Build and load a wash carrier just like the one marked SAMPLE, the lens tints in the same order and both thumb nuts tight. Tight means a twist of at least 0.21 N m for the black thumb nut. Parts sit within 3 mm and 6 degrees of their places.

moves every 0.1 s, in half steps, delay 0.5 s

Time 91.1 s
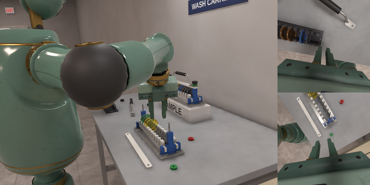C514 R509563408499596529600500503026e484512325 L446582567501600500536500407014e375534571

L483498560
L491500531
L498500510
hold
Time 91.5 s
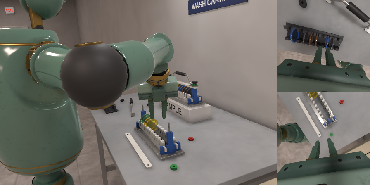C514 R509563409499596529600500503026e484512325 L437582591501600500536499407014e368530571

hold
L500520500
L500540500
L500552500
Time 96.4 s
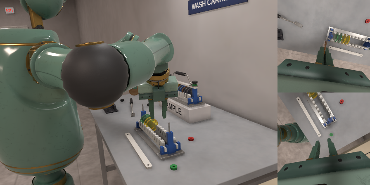C514 R509563409499596529600500503026e484512325 L490558500500600502536501407004e438520550

L527590451
L514580475496502497500
L505560491
L500534500
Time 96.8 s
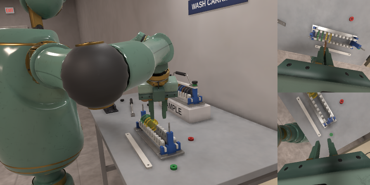C514 R509563408499596529600500503026e484512325 L503562477499600502536502407004e452520529

hold
hold
hold
L501514502
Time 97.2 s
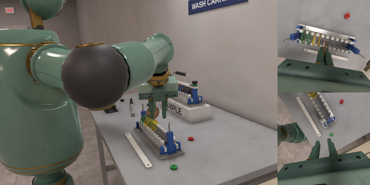C514 R509563408499596529600500503026e484513325 L508578467500600500535500406004e455532515

L501528502
L500532500
L500530500
L498530501
L498528501
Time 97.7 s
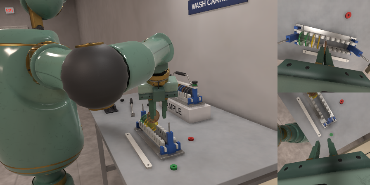C514 R509563408499596529600500503026e484513325 L508581467501600500535500406004e454535515

L498526501
L500524500
L500514500
hold
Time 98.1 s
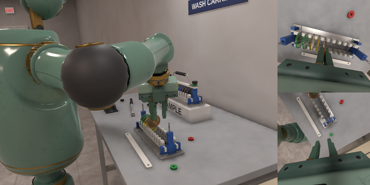C514 R509563408499596529600500503026e484513325 L508588467500600500535500406004e453539514

hold
L500502500500500500514
L500502500500500500510
hold
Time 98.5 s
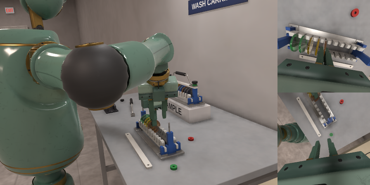C514 R509563408499596529600500503026e484513325 L508594468500600500535500406004e452542513

hold
L497494499
L497476499
L498456501
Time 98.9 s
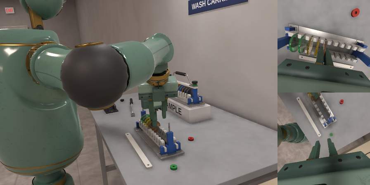C514 R509563408499596529600500503026e484513325 L508594468500600500535500406005e452542513

L495452507
L487460518e498486523
L467476541
L448490566
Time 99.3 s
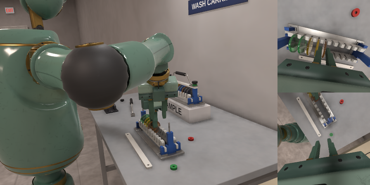C514 R509563408499596529600500503026e484513325 L508594467500600500535500406014e452542513

L432496587
L422498599e437506607
L420500604e426506603
L421500606e418502596
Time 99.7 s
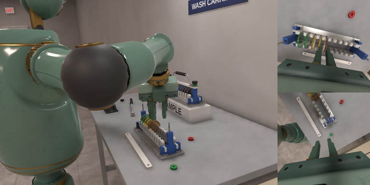C514 R509563408499596529600501503026e484513325 L507585469501600500535500406014e453538517

L423500610e410500589
L424500612e402498582
L428500612e399496570
L431498612501498502500e394494561
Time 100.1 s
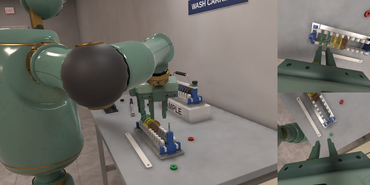C514 R509563409499596530600501503026e484512325 L496583483502600500535500406014e443539537

L433498616e390490552
L434500615e391488541
L436500619e393484531
L438500618e397482522
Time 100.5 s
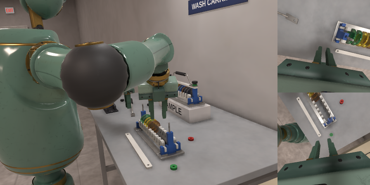C514 R509563408499596530600501503026e484512325 L477583509502600500535499406014e423540556

L441500619501500502500
L443500620
L446498621
L449498621
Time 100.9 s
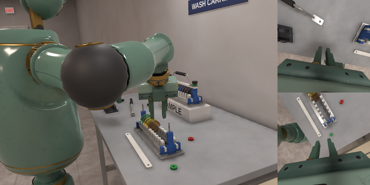C514 R509563409499596530600500503026e484513325 L463583533502600500536500407014e400538568

L451498622
L451500622
L454498623503500501500
L458498621
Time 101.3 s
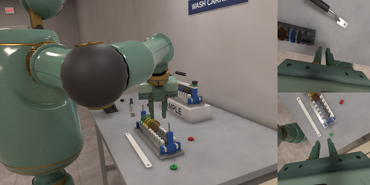C514 R509563409499596530600500503026e484512325 L452583555501600500536500407014e379534571

L463498614
L467500604
L475500584503498501500
L480500563
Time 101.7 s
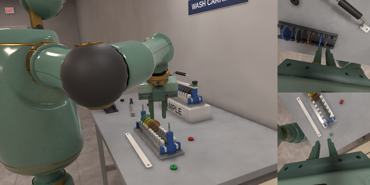C514 R509563408499596529600500503026e484512325 L439582584501600500536499407014e368528571

L491498536
hold
hold
hold
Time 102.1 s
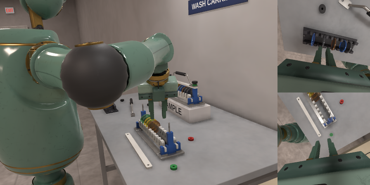C514 R509563409499596529600500503026e484512325 L431582609501600500536500407014e368528571

L500520500500502500500
L500540500
L501552497
L501552497
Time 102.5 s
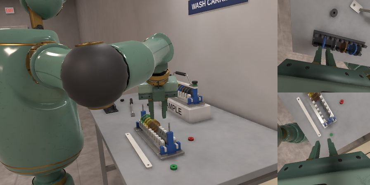C514 R509563409499596529600500503026e484512325 L428582618501600501536500407014e371529572

L501548497
L500536500
L500520500500500500500
hold
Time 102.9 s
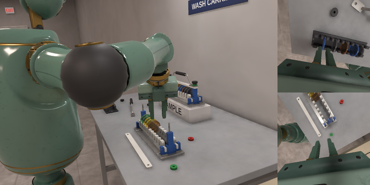C514 R509563408499596529600500503026e484512325 L428586618501600501536500407014e372530571

hold
L500498500500500500486
hold
hold
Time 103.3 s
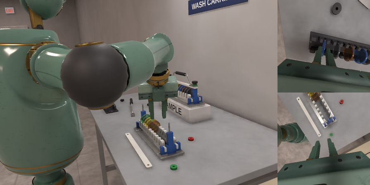C514 R509563409499596529600500503026e484512325 L428596618501600501536501407014e373534571

hold
L499496498
L499480498
L500462500
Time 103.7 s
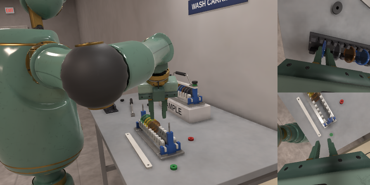C514 R509563408499596529600500503026e484512325 L428597618501600501536500407004e373535571

L500444500
L500436500
L498444501
L500458500
